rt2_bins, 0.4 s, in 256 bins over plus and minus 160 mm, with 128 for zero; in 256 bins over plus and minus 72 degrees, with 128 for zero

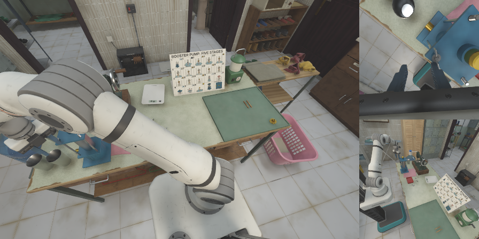R 374 548 277, 0 0 -100, 68 -73 0, 44. Base. Camera -7 129 801, 56 -17 -81, -30 -96 0

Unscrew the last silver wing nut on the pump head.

0 142 123 128 128 128 128 151 128 128 128
